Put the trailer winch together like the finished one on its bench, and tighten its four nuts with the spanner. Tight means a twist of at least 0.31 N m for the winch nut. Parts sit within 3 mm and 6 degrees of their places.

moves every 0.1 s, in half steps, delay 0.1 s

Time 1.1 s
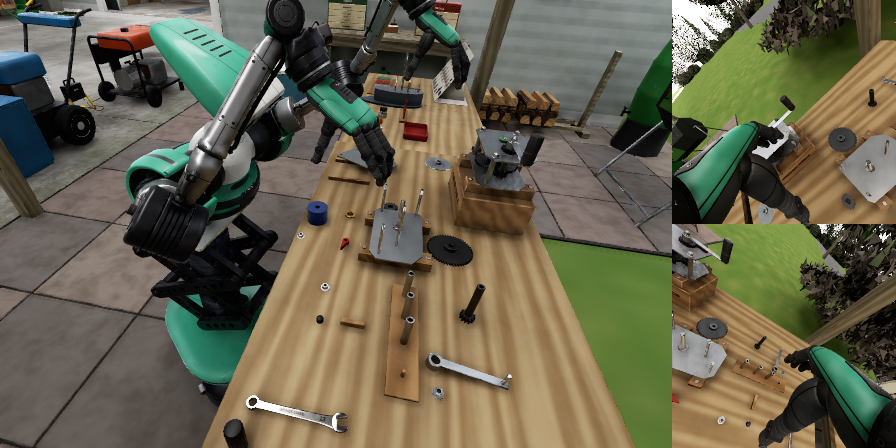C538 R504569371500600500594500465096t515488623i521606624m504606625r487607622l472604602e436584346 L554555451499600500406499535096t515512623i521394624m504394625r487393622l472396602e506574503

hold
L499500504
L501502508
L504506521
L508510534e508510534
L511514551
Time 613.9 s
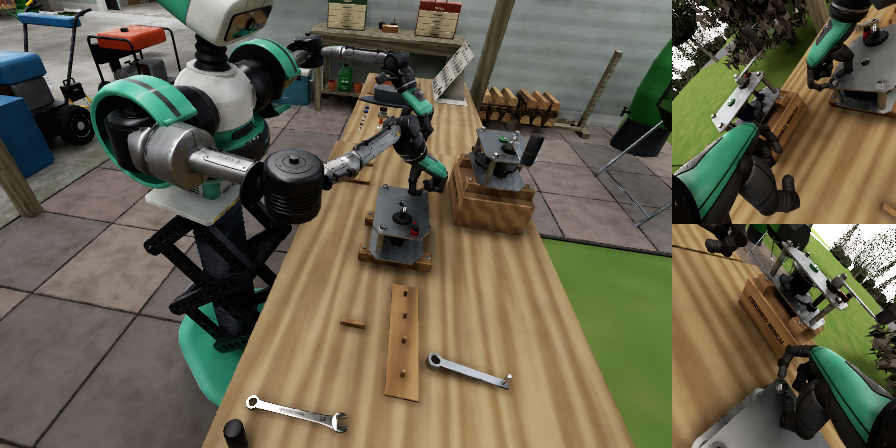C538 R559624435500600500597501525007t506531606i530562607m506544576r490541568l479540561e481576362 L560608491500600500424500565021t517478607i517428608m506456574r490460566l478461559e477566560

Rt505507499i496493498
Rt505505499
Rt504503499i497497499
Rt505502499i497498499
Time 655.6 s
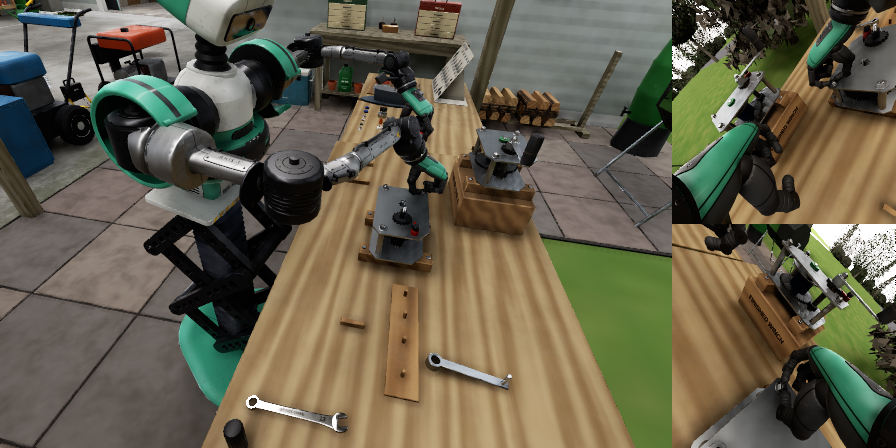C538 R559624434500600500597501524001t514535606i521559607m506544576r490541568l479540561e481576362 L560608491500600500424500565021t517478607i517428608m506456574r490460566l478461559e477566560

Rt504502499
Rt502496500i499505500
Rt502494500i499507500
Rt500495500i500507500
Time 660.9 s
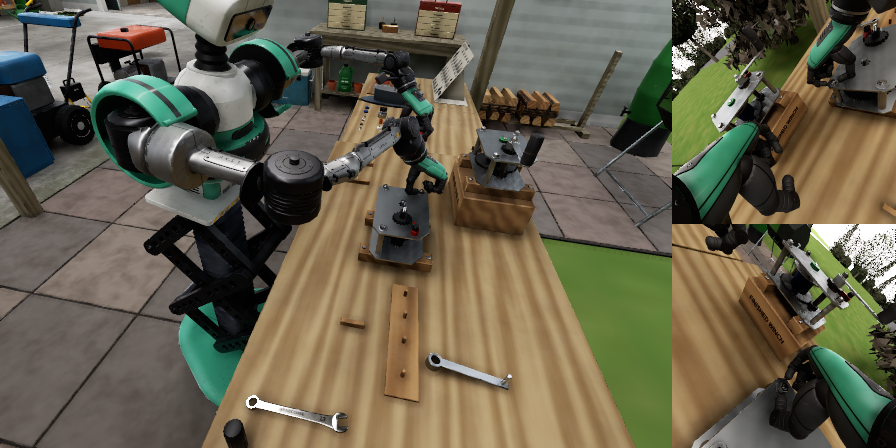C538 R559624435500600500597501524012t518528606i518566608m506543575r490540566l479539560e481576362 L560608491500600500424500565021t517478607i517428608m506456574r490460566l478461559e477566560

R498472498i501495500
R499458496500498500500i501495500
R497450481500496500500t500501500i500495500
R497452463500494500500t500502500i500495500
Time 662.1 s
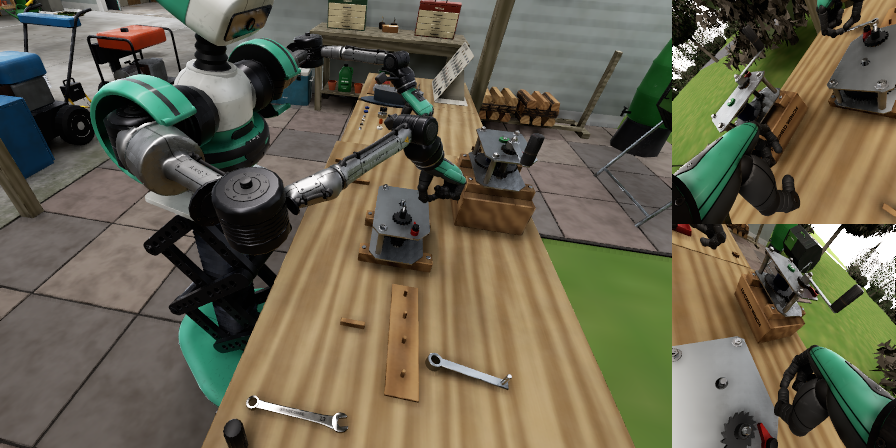C538 R556610403500600500591500542000t517539607i519552608m506543575r490540566l479539560e469573340 L560608491500600500424500565021t517478607i517428608m506456574r490460566l478461559e477566560

R478502411500484500500t501503498i501496498m500500498r500500499l500500498e453506455
R470510411500484502500t501504497i501495497m500500497r500500497l501500497
R465514412500484502500m500500497
R461518415500484500500m500500497r500500497l501500497
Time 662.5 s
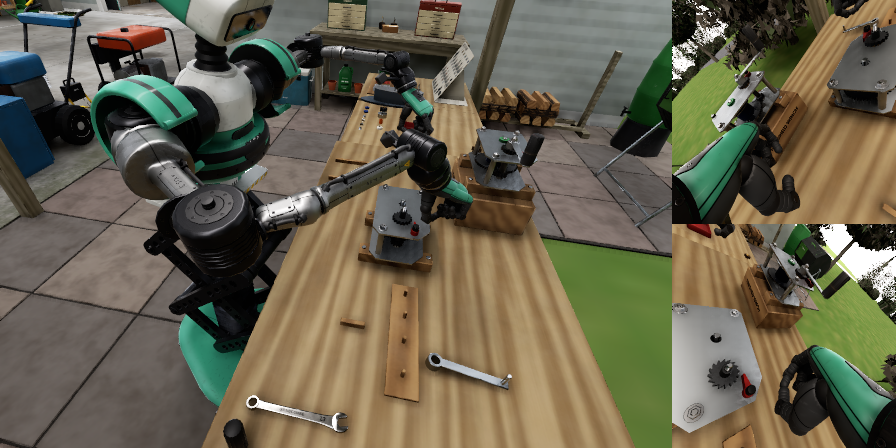C538 R551610382500600500585500553000t517540606i520551608m506543572r490540564l479539558e457576329 L560608491500600500424500565021t517478607i517428608m506456574r490460566l478461559e477566560

R461520415500484500500m500500497r500500497
R461522415500484500500m500500497r500500497l500500498
R461522415500486502500m500500497r500500497l500500498e450506475
R461522415500486502500m500500497r500501498l500501498
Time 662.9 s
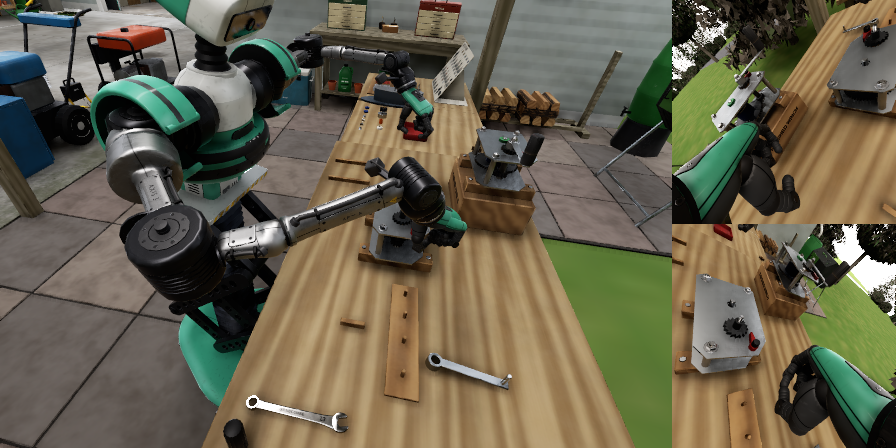C538 R543615365501600500578500563000t517540606i520551608m506543568r490540560l479539555e445579322 L560608491500600500424500565021t517478607i517428608m506456574r490460566l478461559e477566560

R461520415500484502500m500500497r500501498l500501498
R459524415500484502500m500501498
R461522414500484500500m500501498r499501499l500501499
R461520414500484500500m500501499
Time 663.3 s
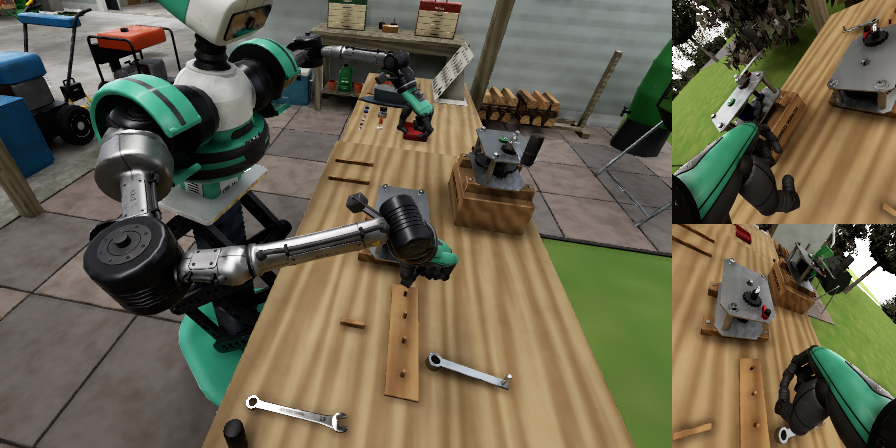C538 R536619350500600500572500570000t517540606i520551608m506544565r490541558l479540553e438580320 L560608491500600500424500565021t517478607i517428608m506456574r490460566l478461559e477566560

R461520415500484500500r500501499e473498491
R460520417500486502500
R463518416500486502500
R462518418500484502500
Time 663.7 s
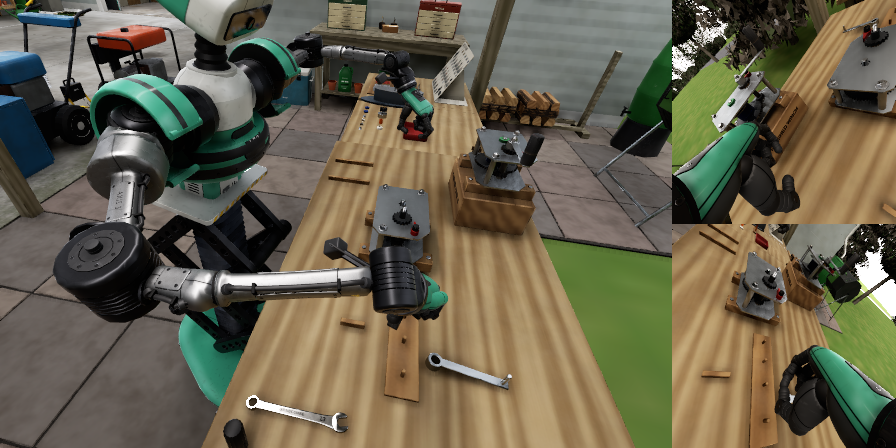C538 R527623330500600500563500578000t517540606i520551608m506545564r490542557l479541552e431581318 L560608491500600500424500565021t517478607i517428608m506456574r490460566l478461559e477566560

R466516429500486500500
R472514442500490500500
R479508458500492500500
R487504473
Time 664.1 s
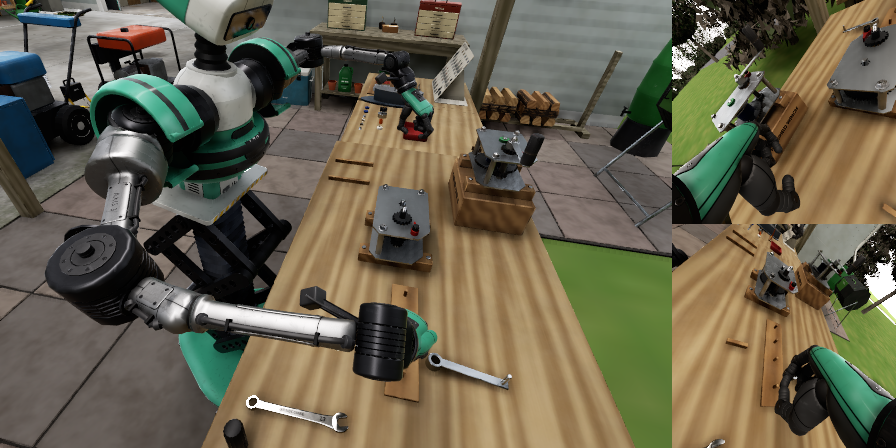C538 R521627317500600500556500583000t517540606i520551608m506545564r490542557l479541552e430581317 L560608491500600500424500565021t517478607i517428608m506456574r490460566l478461559e477566560

R494502487
hold
hold
hold
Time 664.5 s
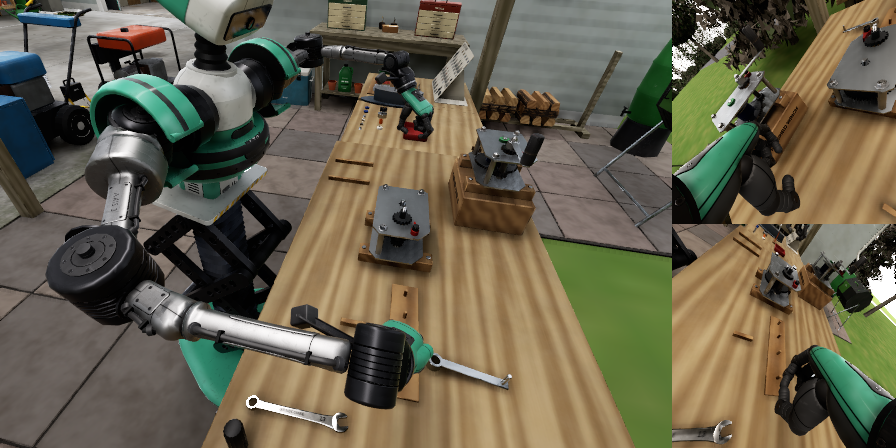C538 R519627313500600500554500584000t517540606i520551608m506545564r490542557l479541552e431581317 L560608491500600500424500565021t517478607i517428608m506456574r490460566l478461559e477566560

Rt501503498i500497498
Rt501498504i499505507m500498506
Rt499485515i498525518m499502530r500500502
Rt498463518i500541517m498523552r500500503l500500502
Rt497458512i504543508m500559551r500499503l501497503
Rt500468503i505526500m501552529r500498507l500499504
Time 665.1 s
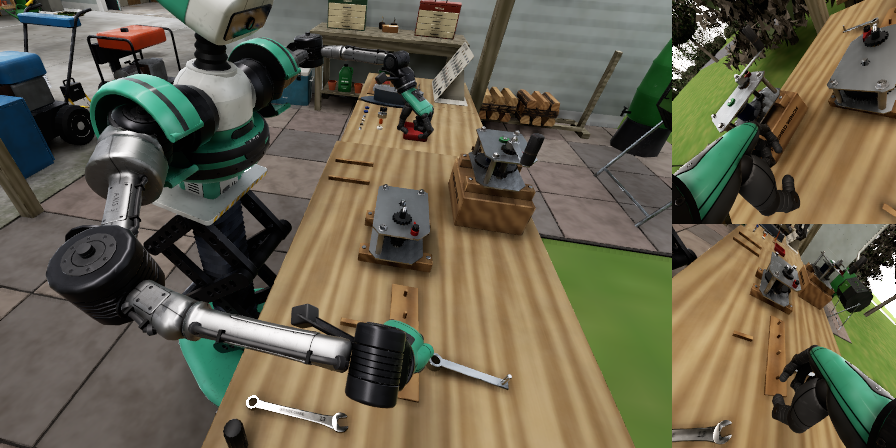C538 R519627313500600500554500584023t517523621i518576626m505546597r490542559l478541553e431581317 L560608491500600500424500565021t517478607i517428608m506456574r490460566l478461559e477566560

Rt500483498m502531506l500499502
Rt500492498i502506498m501515499l500500502
Rl500500502
R498500500
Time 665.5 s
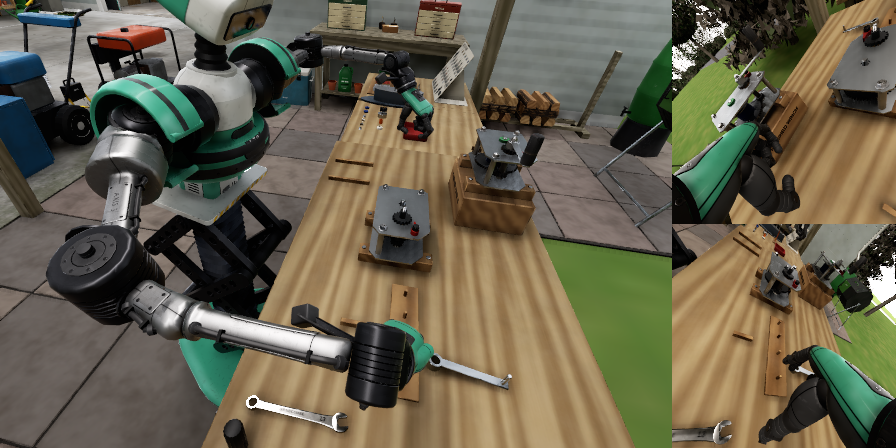C538 R519627313500600500554500584096t516489623i523603625m506603626r490540566l479539557e431581317 L560608491500600500424500565021t517478607i517428608m506456574r490460566l478461559e477566560

Rl500500502
hold
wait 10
B501498506
B503493520
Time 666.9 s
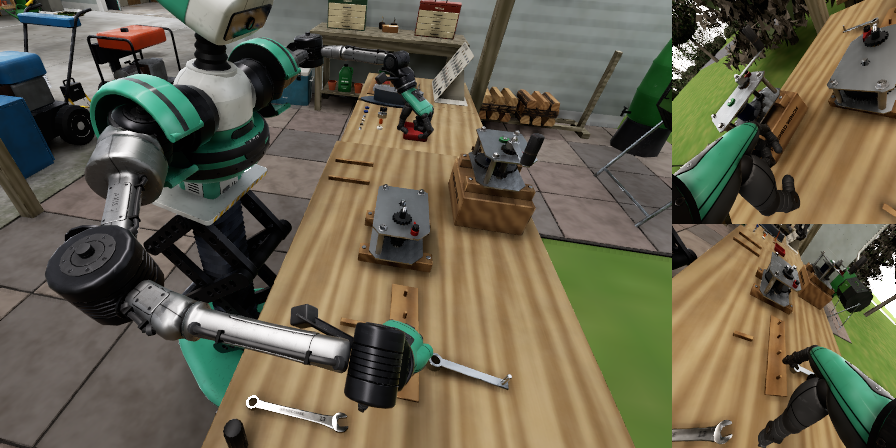C538 R519627313500600500554500584096t516488623i523602625m506606625r490540566l478539559e431581317 L560608491500600500424500565021t517478607i517428608m506456574r490460566l478461559e476566560

B506486538
B509480553
R501502496 B511476563
B512475569
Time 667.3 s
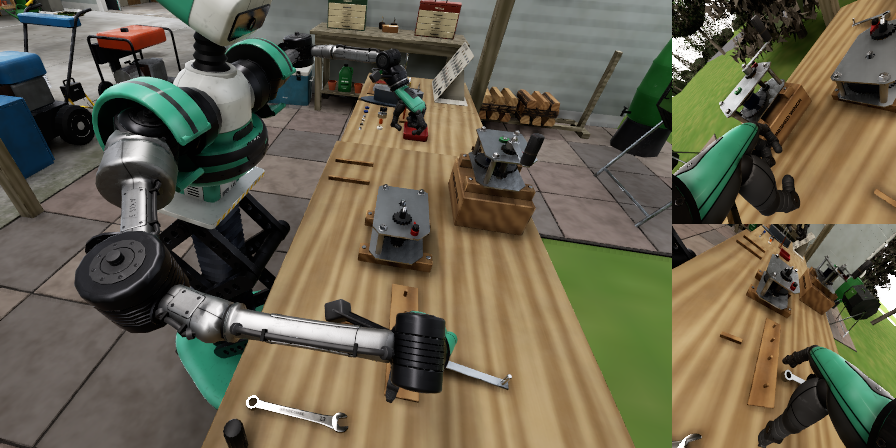C538 R531627318500600500546500589096t516488623i523602625m506606625r490540566l478539559e443581313 L555608498500600500418500558021t517478607i517428608m506456574r490460566l478461559e466566559

B512476569
B511478562
B508482550
B505487534
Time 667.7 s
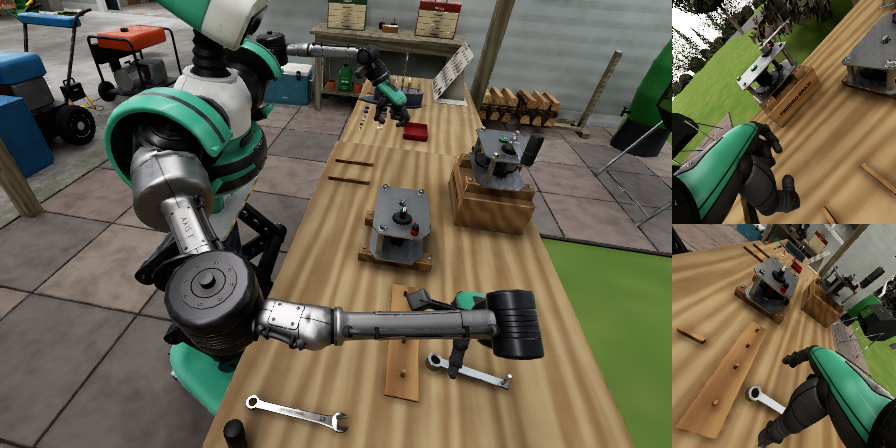C538 R554627329500600500529500596096t516488623i523602625m506606625r490540566l478539559e468581309 L544608511500600500409500541021t517478607i517428608m506456574r490460566l478461559e445566554

B503494516
hold
hold
hold
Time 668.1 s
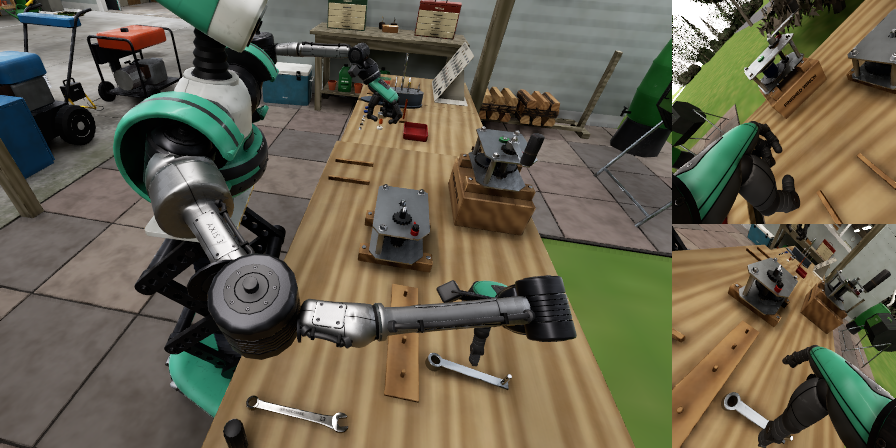C538 R561627334500600500523500597096t516488623i523602625m506606625r490540566l478539559e477581308 L540608514500600501407500536021t517478607i517428608m506456574r490460566l478461559e438566552

hold
hold
hold
hold
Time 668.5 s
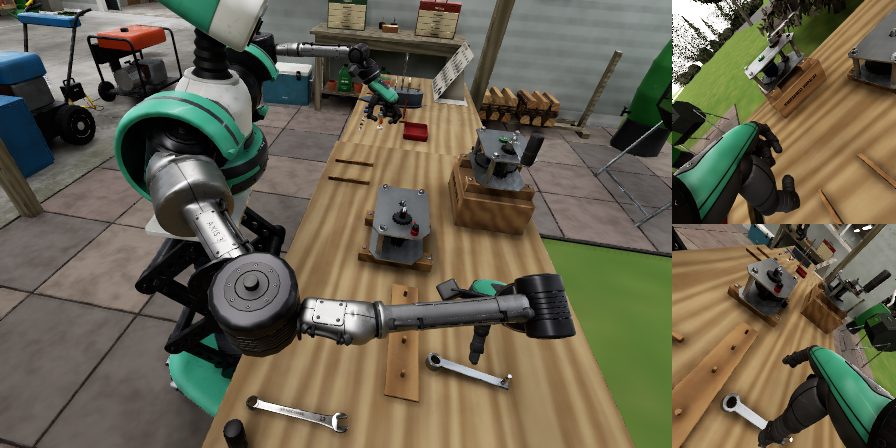C538 R561627334500600500523500597096t516488623i523602625m506606625r490540566l478539559e476581308 L540608515500600500407500536021t517478607i517428608m506456574r490460566l478461559e438566552

hold
hold
hold
hold
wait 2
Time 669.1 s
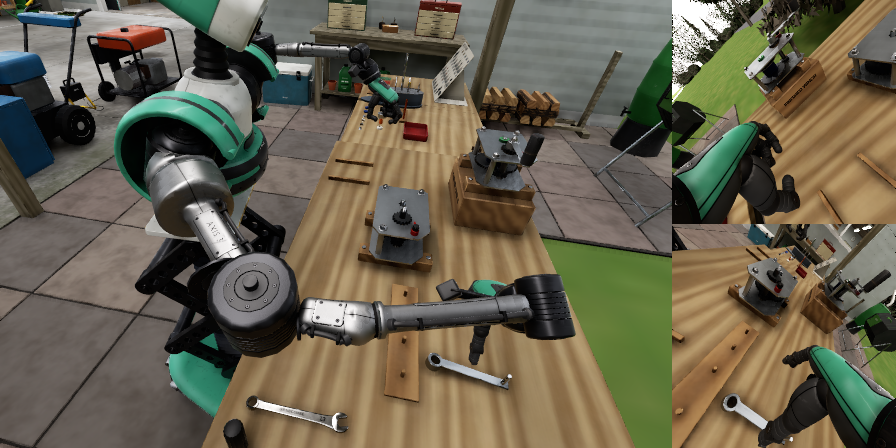C538 R561627334500600500523500597096t516488623i523602625m506606625r490540566l478539559e476581308 L540608515500600500407500536021t517478607i517428608m506456574r490460566l478461559e438566552

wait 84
R498502498t499501500i500502499m500499500
R499504496500500502500t499506501i500499500m500497500
R497508493501502504500i500498500m500495500
R496512491501502504500t500507501i501497499m500493500
R494520489501504506500t500506500i501495498m500489500
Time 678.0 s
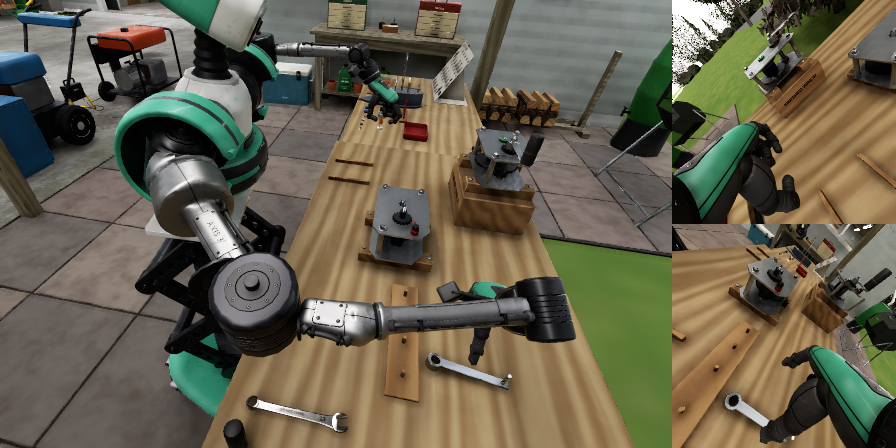C538 R561628333498600501524500597090t515494624i523597627m506602625r490540566l478539559e477582308 L540608515500600500407500536021t517478607i517428608m506456574r490460566l478461559e438566552

R493524484502504509500t500508500i500495498m500488500
R493526482502504511500t500511500i500492499m500488500
R493524482502504509500t500513500i500488500m500488500
R495526485501504508500t500512500i500487500m500488500
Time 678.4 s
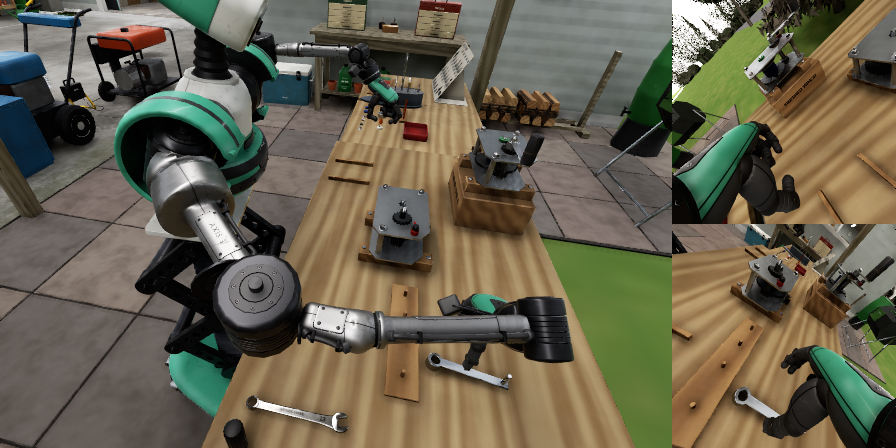C538 R559633330492600502526500597068t515505624i524589625m506587625r490540566l478539559e478583309 L540608515500600500407500536021t517478607i517428608m506456574r490460566l478461559e438566552

R495526485501502506500t500511500i500487500m500488500
R494528489501502504500t500510500i500495500m500495500
R496530491502502502500t500509500i500496500m500495500
R497532495t500502500i500496500m500495500
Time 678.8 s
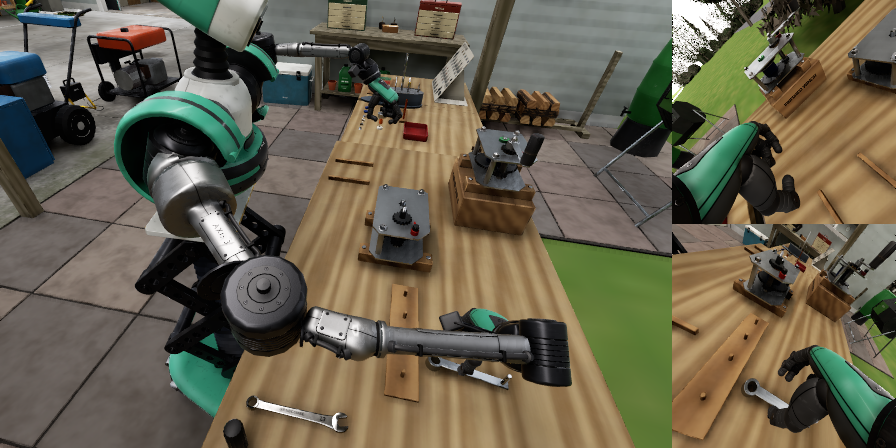C538 R558639328488599503528500596041t515519624i524575625m506575625r490540566l478539559e478585310 L540608515500600500407500536021t517478607i517428608m506456574r490460566l478461559e438566552

R498530498t500503500m500495500
R498528500t500503500i500496500m500496500
R500522500t500502500i500499500m500499500
R500514500t501506499i500497500m500497499r500501498l501500498
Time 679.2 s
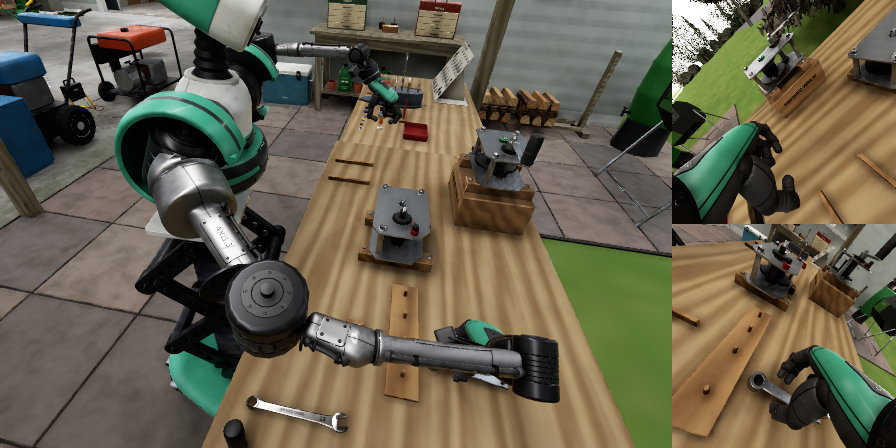C538 R558645327488599504528500596032t515523624i524571625m506569625r490540566l478539559e479588311 L540608515500600500407500536021t517478607i517428608m506456574r490460566l478461559e438566552

R500508498t500501500i500501500m500499500r500501500l501500500
Rt500504499i500498499m500498499r500500499
Rt500499500i500499500m500501500r500500501l500500501
Rt500502500m500499500
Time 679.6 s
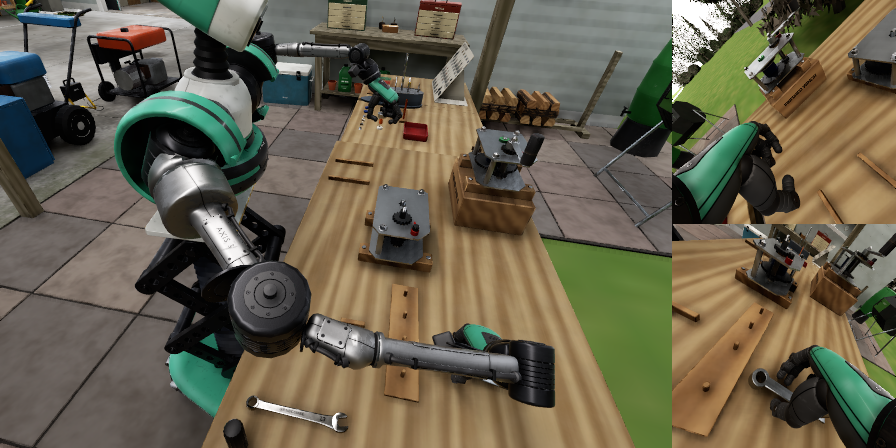C538 R558647327488599504528500596027t515527624i524569625m506567625r490540565l479539559e479588311 L540608515500600500407500536021t517478607i517428608m506456574r490460566l478461559e438566552

Rt500505499i500498500m500498500r500500498l500500498
Rt500500501i500499500m500499500r500500501l500500501
Rt500502501i500496501m500496501
Rt500502501l500500501
Rt500505500i500495500m500495500
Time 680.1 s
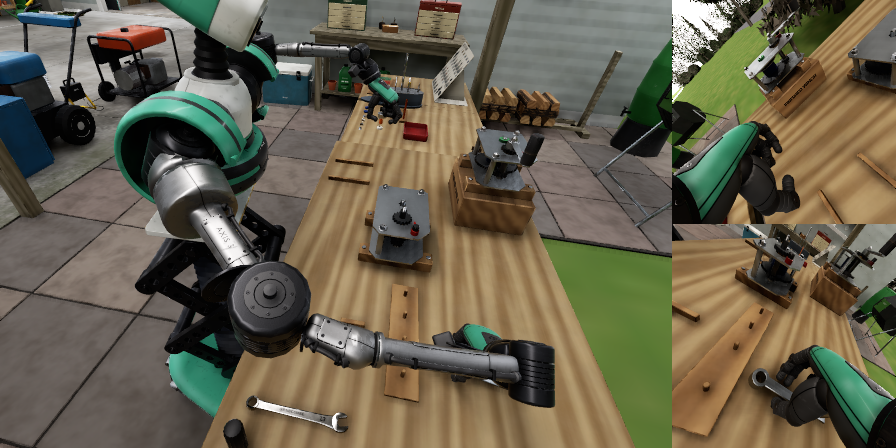C538 R558647327488599504528500596022t515529625i524566626m506565625r490540566l479539560e479588311 L540608515500600500407500536021t517478607i517428608m506456574r490460566l478461559e438566552

Rt500505500i500493500m500494500
Rt500505500i500493500m500494500
Rt500501500i500494500m500500499
Rt500506498i499497498m500498498r500500499
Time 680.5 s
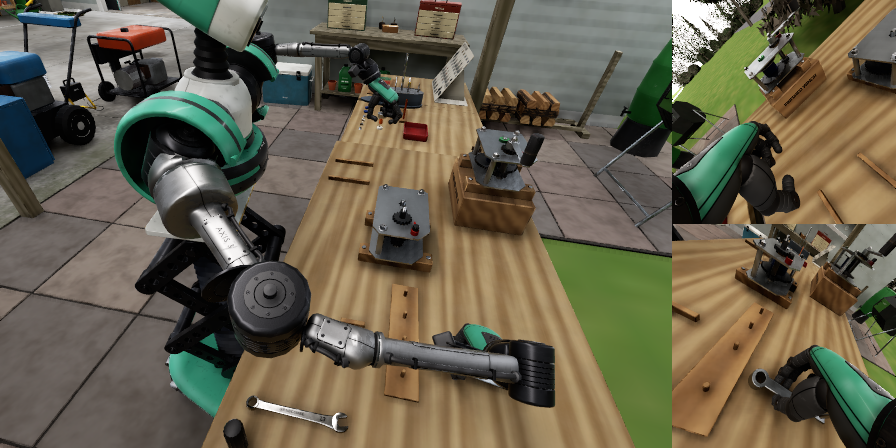C538 R558647327488599504528500596013t515532625i524561626m506560626r490540566l479539559e479588311 L540608515500600500407500536021t517478607i517428608m506456574r490460566l478461559e438566552

Rt501513495i499495497m500495497r500500497l500500498
Rt502519493i498493497m499492497
Ri499491497m499492497r500500497l501500497
Rm499491497r500500497
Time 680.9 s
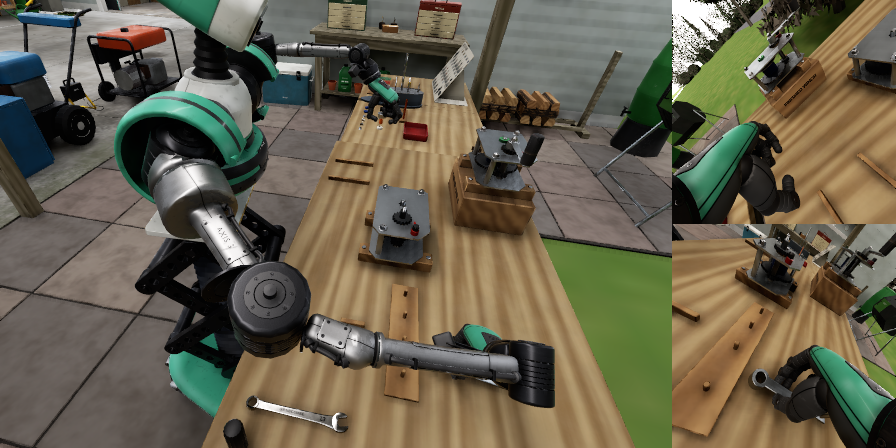C538 R558647327488599504528500596011t515534624i524560626m506560625r491540564l479539558e479588311 L540608515500600500407500536021t517478607i517428608m506456574r490460566l478461559e438566552

Rl501501498
Ri498491497r500500497l500500498
Rl500500498
Rr499500497l500500498
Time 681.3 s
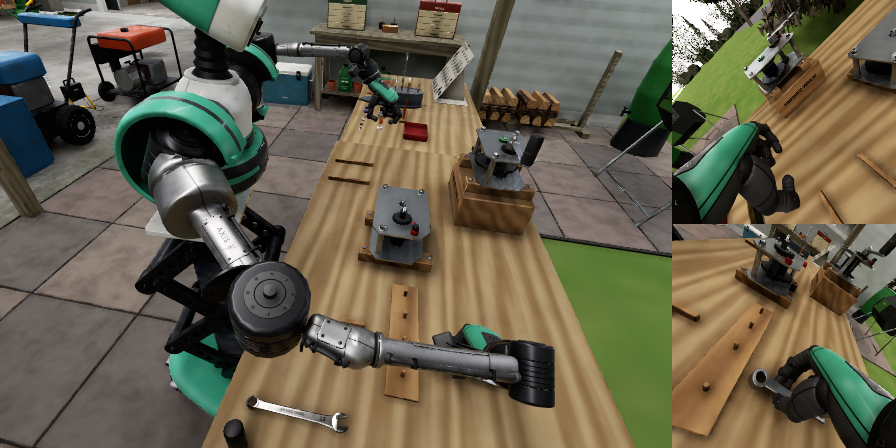C538 R558647327488599504528500596011t515534624i524560626m506560625r491540560l479540554e479588311 L540608515500600500407500536021t517478607i517428608m506456574r490460566l478461559e438566552

hold
Rr500501498l500501498
hold
hold
Rt501516495r499501499l500501499
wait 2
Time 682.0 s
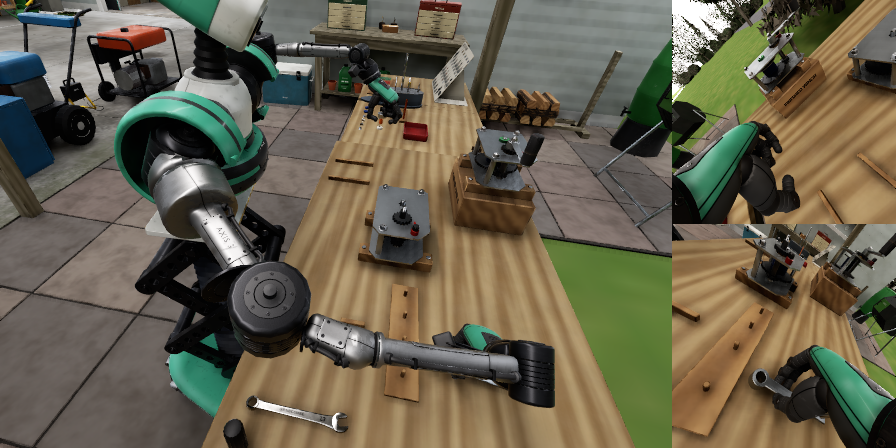C538 R558647327488599504528500596011t515534624i524560626m506560625r490541557l479541552e479588311 L540608515500600500407500536021t517478607i517428608m506456574r490460566l478461559e438566552

Rr500501499
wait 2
R498498500
R498496500
R500492500
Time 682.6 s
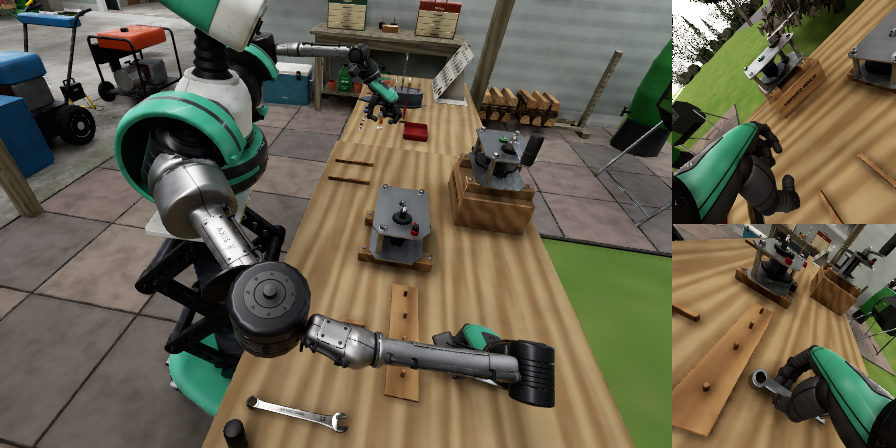C538 R558647327488599504528500596011t515534624i524560625m506560625r490542556l478542551e479588311 L540608515500600500407500536021t517478607i517428608m506456574r490460566l478461559e438566552

R500490500
R500488500
R500488500
R500484500
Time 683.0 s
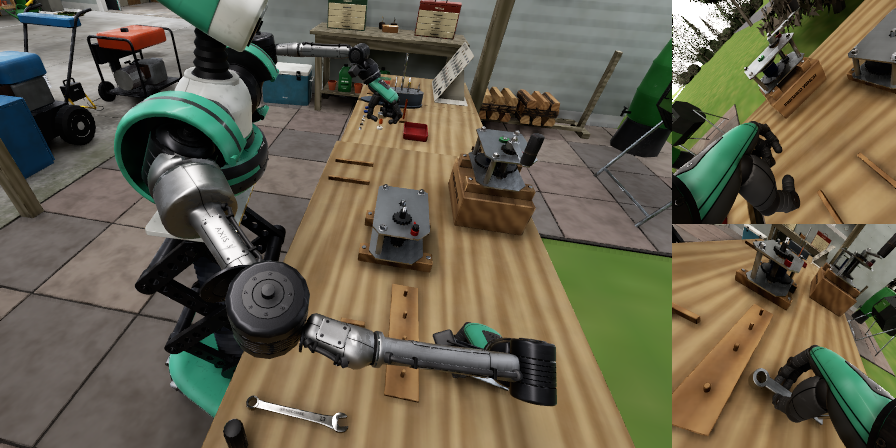C538 R558645327488599504528500596011t515534624i524560625m506560625r490542556l478542551e478587311 L540608515500600500407500536021t517478607i517428608m506456574r490460566l478461559e438566552

R500484500
R500484500
R500486502
R500486502
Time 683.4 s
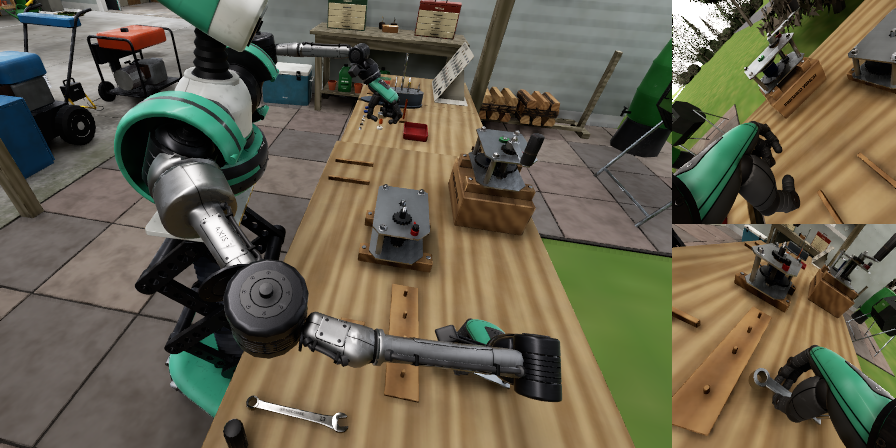C538 R558643327488599504528500596011t515534624i524560625m506560626r490542556l478542551e478587311 L540608515500600500407500536021t517478607i517428608m506456574r490460566l478461559e438566552

R500488500
hold
hold
hold
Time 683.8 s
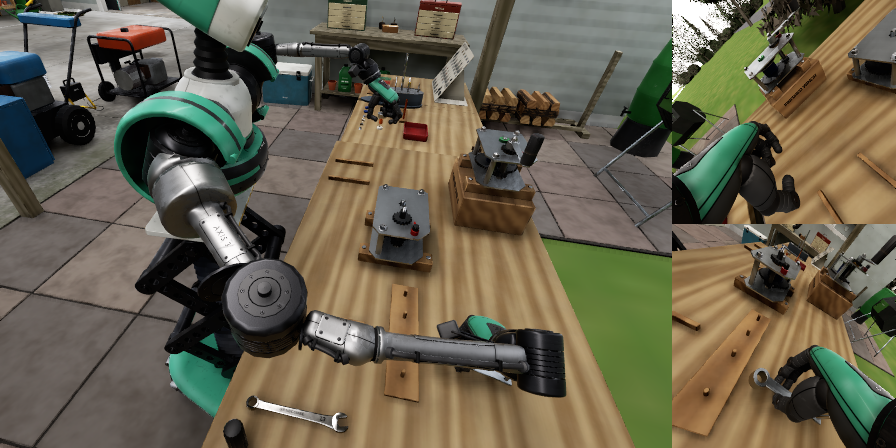C538 R558640327488599504528500596011t515534624i524560625m506560626r490542556l478542551e478586310 L540608515500600500407500536021t517478607i517428608m506456574r490460566l478461559e438566552

R498494502
R497488504500502500500
R497480508500506500500
R496472511500508500500
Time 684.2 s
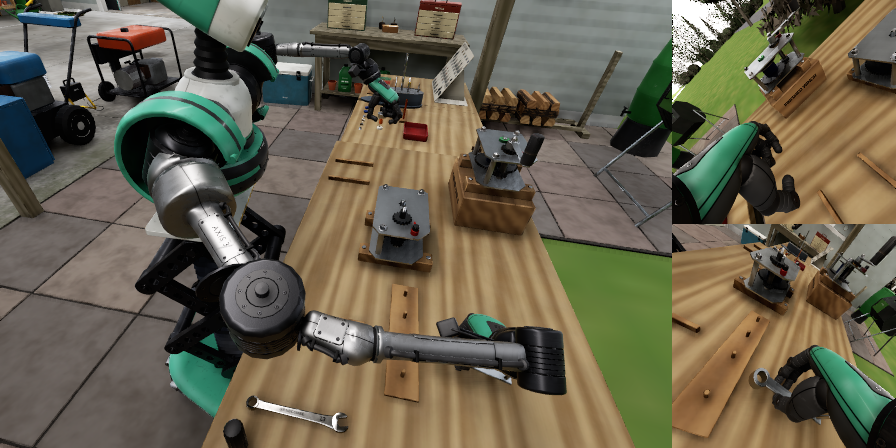C538 R557639327488599504529500596011t515534624i524560625m506560626r490542556l478542551e478586310 L540608515500600500407499536021t517478607i517428608m506456574r490460566l478461559e438566552

R493464515500510500500e479480482
R490456519498514500500
R490450521498516498500
R490448523500516498500
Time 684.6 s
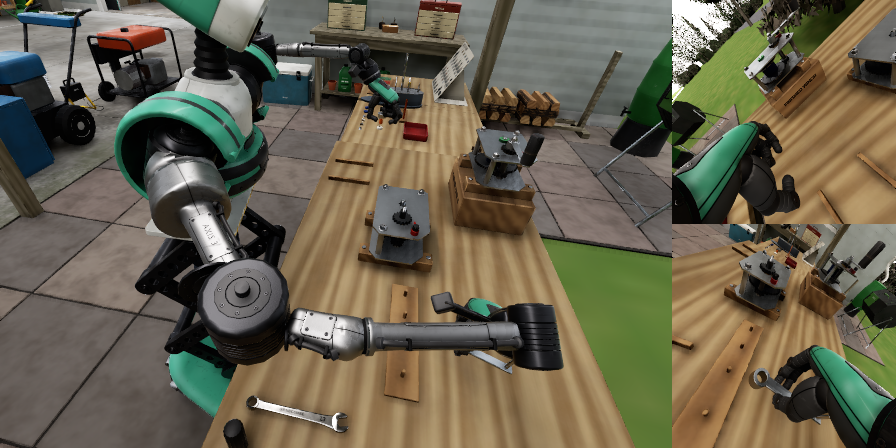C538 R556630331489599504538501592011t515534624i524560625m506560626r490542556l478542551e472582305 L540608515500600500407499536021t517478607i517428608m506456574r490460566l478461559e438566552

R490450523500516498500
R489452524500516500500
R491458527500518498500
R490462531500518498500
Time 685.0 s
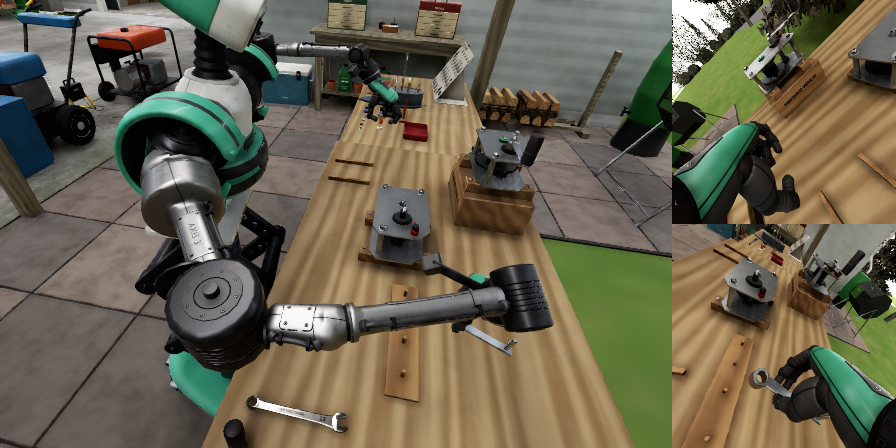C538 R554622335490599505548501588011t515534624i524560625m506560626r490542556l478542551e468579303 L540608515500600500407500536021t517478607i517428608m506456574r490460566l478461559e438566552

R488466534500520498500
R487470538498522500500
R488476543498524500500
R488480545498526498500
